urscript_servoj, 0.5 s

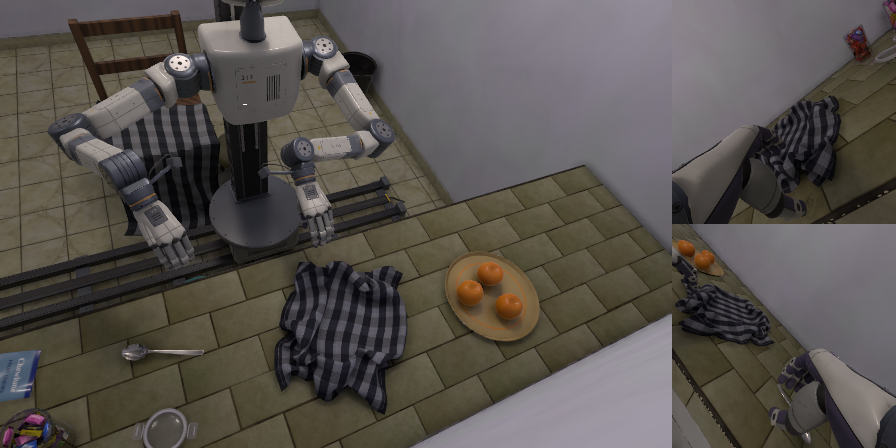R joints 77 66 -54 94 81 -65 6, 625 -355 183, 19 7 -98, 92 33 21, 35, tips 15 22 125, 21 71 125, 4 72 125, -12 73 122, -27 75 109. L joints 73 14 -70 100 18 -91 70, 633 -24 109, 38 0 -93, -93 0 -38, 77, tips 15 -1 125, 21 -93 125, 4 -93 125, -12 -94 122, -28 -94 107. Torso joints 604. Camera 1170 -318 1044, -48 33 -82, 40 91 13
servoj([1.3429, 1.1443, -0.9484, 1.6422, 1.4112, -1.1397, 0.1079]) # right
rq_move(163) # right
set_thumb([0.015, 0.022, 0.125]) # right
set_index([0.021, 0.071, 0.125]) # right
set_middle([0.004, 0.072, 0.125]) # right
set_ring([-0.012, 0.073, 0.122]) # right
set_little([-0.027, 0.075, 0.109]) # right
servoj([1.2749, 0.2475, -1.2160, 1.7384, 0.3152, -1.5868, 1.2147]) # left
rq_move(50) # left
set_thumb([0.015, -0.001, 0.125]) # left
set_index([0.021, -0.093, 0.125]) # left
set_middle([0.004, -0.093, 0.125]) # left
set_ring([-0.012, -0.094, 0.122]) # left
set_little([-0.028, -0.094, 0.107]) # left
set_torso([0.604])

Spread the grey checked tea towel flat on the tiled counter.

servoj([1.3491, 1.1401, -0.9426, 1.6383, 1.4121, -1.1514, 0.1070]) # right
set_index([0.021, 0.071, 0.126]) # right
set_middle([0.004, 0.071, 0.125]) # right
servoj([1.2807, 0.2458, -1.2103, 1.7383, 0.3209, -1.5924, 1.2100]) # left
rq_move(49) # left
set_thumb([0.015, 0.000, 0.125]) # left
set_index([0.021, -0.093, 0.126]) # left
set_middle([0.004, -0.094, 0.125]) # left
set_ring([-0.012, -0.093, 0.122]) # left
set_little([-0.027, -0.095, 0.107]) # left
set_torso([0.551])
